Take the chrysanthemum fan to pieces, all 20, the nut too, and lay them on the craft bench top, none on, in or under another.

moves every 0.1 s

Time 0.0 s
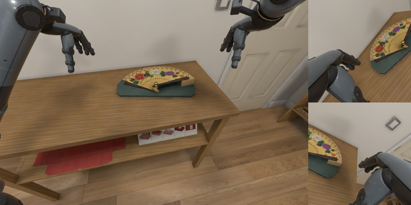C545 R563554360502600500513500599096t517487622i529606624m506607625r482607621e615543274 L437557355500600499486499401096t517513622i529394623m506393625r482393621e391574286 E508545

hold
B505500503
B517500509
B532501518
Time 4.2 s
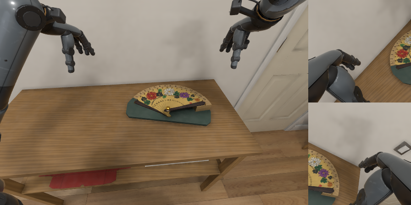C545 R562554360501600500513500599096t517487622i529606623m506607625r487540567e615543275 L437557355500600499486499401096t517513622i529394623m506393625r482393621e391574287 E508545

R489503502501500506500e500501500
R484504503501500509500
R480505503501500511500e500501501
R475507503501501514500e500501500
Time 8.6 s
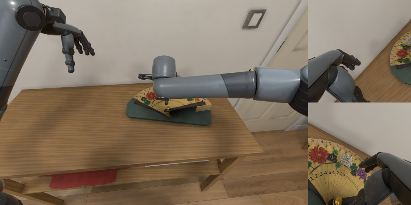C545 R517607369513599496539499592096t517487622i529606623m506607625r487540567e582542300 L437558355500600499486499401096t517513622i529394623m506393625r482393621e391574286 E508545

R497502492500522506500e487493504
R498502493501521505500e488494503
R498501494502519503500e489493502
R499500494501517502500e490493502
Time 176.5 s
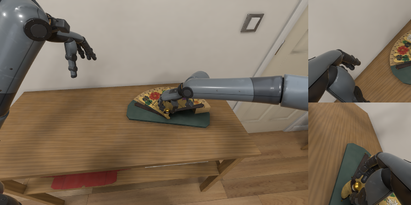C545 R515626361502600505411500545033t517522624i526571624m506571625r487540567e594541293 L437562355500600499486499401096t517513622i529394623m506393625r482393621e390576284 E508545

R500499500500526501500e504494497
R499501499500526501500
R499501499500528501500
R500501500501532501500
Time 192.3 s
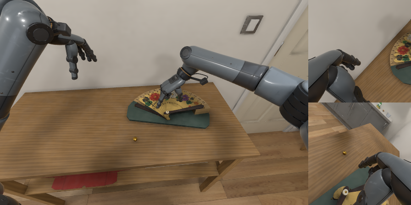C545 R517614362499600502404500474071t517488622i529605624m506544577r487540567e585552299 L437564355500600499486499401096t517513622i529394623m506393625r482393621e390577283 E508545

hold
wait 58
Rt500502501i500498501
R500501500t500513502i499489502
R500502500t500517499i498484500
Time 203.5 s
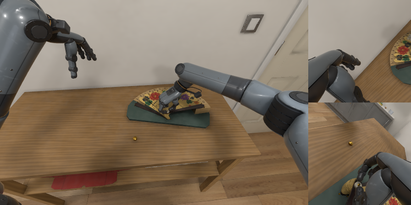C545 R516631362500600502404500474003t517531608i525557609m506544568r487540560e580560300 L437562355500600499486499401096t517513622i529394623m506393625r482393621e390576284 E508545

R500494499
R500493499m500500497r500501498
R500493500
R500494500
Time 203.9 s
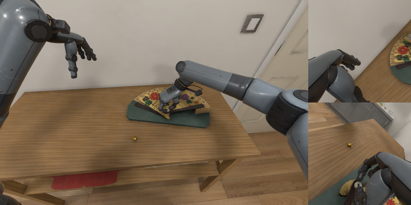C545 R516629362499600502404500474003t517531608i525557609m506544565r487541558e581559300 L437562355500600499486499401096t517513622i529394623m506393625r482393621e390576284 E508545

R500495500
hold
hold
hold
R499498499
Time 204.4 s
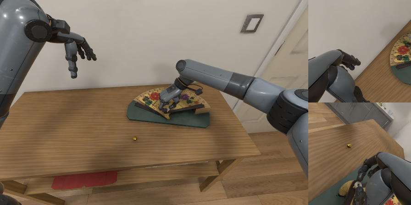C545 R516628362499600502404500474003t517531608i525557609m506544565r487541558e581558300 L437562355500600499486499401096t517513622i529394623m506393625r482393621e390576284 E508545

R497497499
R492496497500501500500
R485497493500502500500
R477498490500503500500
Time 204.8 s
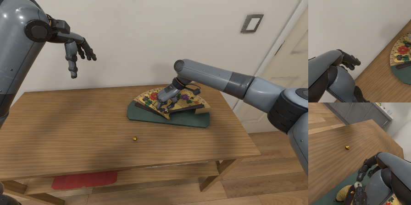C545 R512626360500600502403500475003t517531608i525557609m506544565r487541558e581558300 L437562355500600499486499401096t517513622i529394623m506393625r482393621e390576284 E508545

R470500488500504500500
R467503486500504500500e493495503
R466504485500504500500
R465504485501504500500
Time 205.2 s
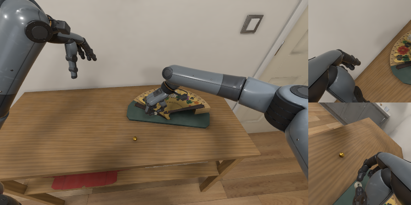C545 R498628355500600501402500481003t517531608i525557609m506544565r487541558e578556301 L437563355500600499486499401096t517513622i529394623m506393625r482393621e390577283 E508545

R466504486501504500500
R465504485500505501500e486496504
R466505486500505501500 Le500501501
R471508487500503500500e486499504
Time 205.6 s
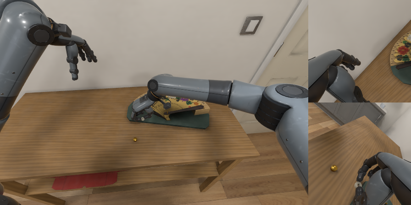C545 R483630348500600502401500488003t517531608i525557609m506544565r487541558e573557303 L437564355500600499486499401096t517513622i529394623m506393625r482393621e390577283 E508545

R478513489500502500500
R486515495501502500500
R494522496
R498524498500501501500
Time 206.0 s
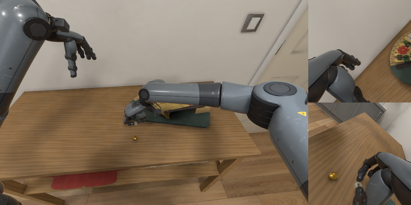C545 R476636345501600502400501490003t517531608i525557609m506544565r487541558e568557303 L437562355500600499486499401096t517513622i529394623m506393625r482393621e390576284 E508545

R499523500 L501500500
R501520501
R500515500e495506499 L500500500
R500510500
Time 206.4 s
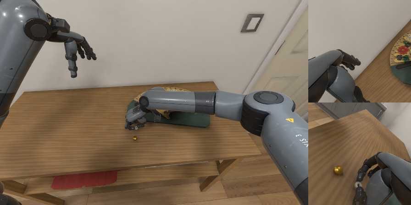C545 R476645345500600501400500491003t517531608i525557609m506544565r487541558e566563303 L437562355500600499486499401096t517513622i529394623m506393625r482393621e390576284 E508545

R500506500
R500504499
R500502500
hold
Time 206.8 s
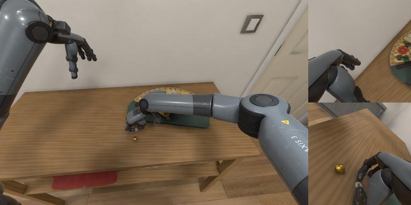C545 R476648345500600502400500491003t517531608i525557609m506544565r487541558e565565303 L437563355500600499486499401096t517513622i529394623m506393625r482393621e390577283 E508545

hold
R500501500
R500502500
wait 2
Rt501502500i500498499
Rt500500501i500499500
Rt500499500i500501500
Rt500498500i500502500
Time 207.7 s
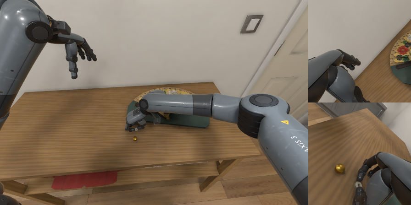C545 R476648345500600502400500491003t517531608i525557609m506544565r487541558e565565303 L437563355500600499486499401096t517513622i529394623m506393625r482393621e390577284 E508545

Rt500497500i500503500
Rt500496500i500504500
Rt500493501i501508500m500500504r500499503
Rt501495500i501508500m500500506r500499506
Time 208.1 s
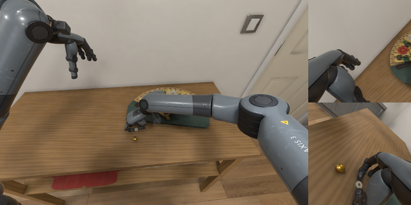C545 R476648345500600502400500491010t517526608i525562609m506544566r487541559e565565303 L437563355500600499486499401096t517513622i529394623m506393625r482393621e390577283 E508545

Ri501505500m500500506
Ri500501500m500500505r500500505
Rt500502500i500499500m500500504
Rt500503500r500500502
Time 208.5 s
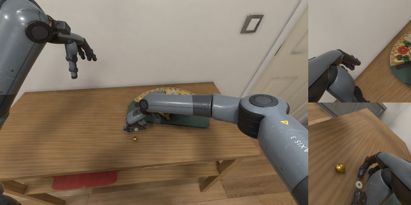C545 R476648345500600502400500491015t518524608i526566609m506544573r487540565e565565303 L437563355500600499486499401096t517513622i529394623m506393625r482393621e390577283 E508545

R501500500r500500501
Rt500502500
R500500500
R499498500t500501499i500498499
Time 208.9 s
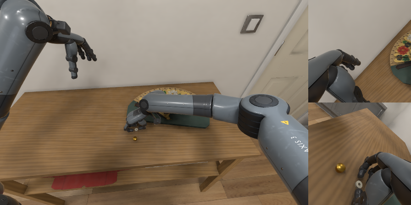C545 R476648345500600502400500491012t518527608i526566609m506544574r487540566e565565303 L437563355500600499486499401096t517513622i529394623m506393625r482393621e390577283 E508545

R499494500t500503499i500496499m500500497r500500497
R501488500t499500500i500501500m500500501r500500501
R502482500500501500500i500502501m500500501r500500501
R505477501500503500500t500499501
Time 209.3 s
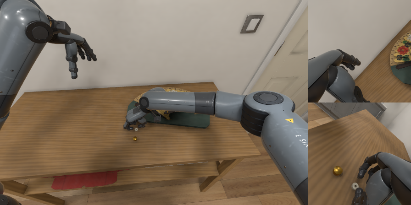C545 R476643345500600502400500492011t517528607i526565609m506544574r487540566e567562303 L437563355500600499486499401096t517513622i529394623m506393625r482393621e390577283 E508545

R511474503500507500500e516476500
R518474505500511500500
R523474508500515500500
R527477509500517500500
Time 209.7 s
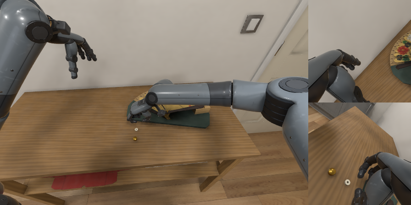C545 R483632348500600502400500508011t517527608i526566609m506544575r487540567e576551302 L437563355500600499486499401096t517513622i529394623m506393625r482393621e390577283 E508545

R528478509500518500500
R527480509499518500500e518471491
R527484510499517500500
R528490510500517500500
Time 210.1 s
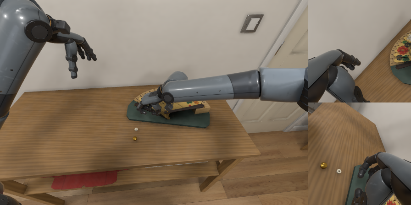C545 R495623352501600502406500534011t517527608i526566609m506544575r487540567e584538298 L437562355500600499486499401096t517513622i529394623m506393625r482393621e390576284 E508545

R528496510500518500500
R529499510500518500500
R529501510500518500500e511489492
R529502510500518500500
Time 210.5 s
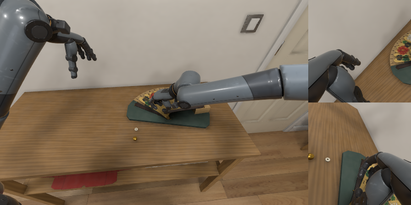C545 R507622357501600502419500558011t517527608i526566609m506544575r487540567e590532294 L437563355500600499486499401096t517513622i529394623m506393625r482393621e390577284 E508545

R530501511500518500500
R530502510500518500500
R529501510500518500500
R528501510500517500500
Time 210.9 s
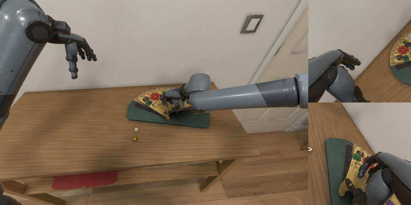C545 R520623362502600501437500578011t517527608i526566609m506544575r487540567e598536290 L437563355500600499486499401096t517513622i529394623m506393625r482393621e390577283 E508545

R528500510500518500500
R529501510500518500500e510505492
R529502510500518500500
R526504509500516500500
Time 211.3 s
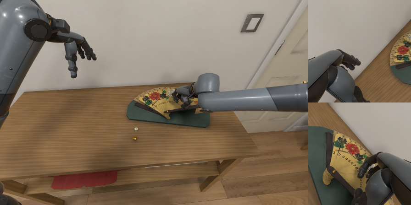C545 R532622367501600501461500592011t517527608i526566609m506544575r487540567e603537287 L437562355500600499486499401096t517513622i529394623m506393625r482393621e390576284 E508545

R521508507500512499500
R513511504500508499500
R506513502500504500500
R502512501
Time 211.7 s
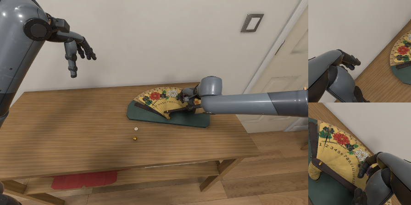C545 R538627370502600500473500596011t517527608i526566609m506544575r487540567e604541286 L437562355500600499486499401096t517513622i529394623m506393625r482393621e390576284 E508545

R501509501
R500505500
R500502499500501500500
hold
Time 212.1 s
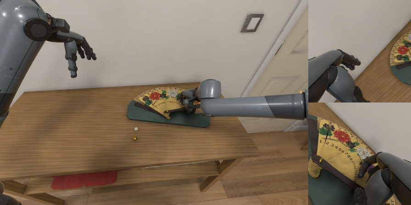C545 R539629370502600500474500597011t517527608i526566609m506544575r487540567e604543286 L437562355500600499486499401096t517513622i529394623m506393625r482393621e390576284 E508545

hold
hold
R500501501
R500503501
R500506500
